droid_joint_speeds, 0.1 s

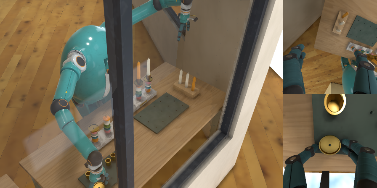R joints 53 85 -70 58 107 -65 -96, 404 -649 32, 0 0 -100, 21 98 0, 62, tips 0 -40 146, 12 39 147, -12 39 147. L joints 94 81 -52 89 -76 115 -55, 445 367 394, 0 0 -100, 0 -100 0, 126, tips 0 75 145, 12 -74 147, -12 -74 147. Torso joints 478. Base. Camera 963 -1331 1432, -32 67 -67, 90 44 1

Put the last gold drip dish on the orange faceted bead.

[0.00, 0.00, 0.00, 0.00, 0.00, 0.00, 0.00, 0.59, 0.000, 0.000, 0.000, 0.000, 0.000, 0.000, 0.000, 0.000, 0.000, 0.00, 0.00, 0.00, 0.00, 0.00, 0.00, 0.00, 0.00, 0.000, 0.000, 0.000, 0.000, 0.000, 0.000, 0.000, 0.000, 0.000, 0.000, 0.000, 0.000, 0.00]
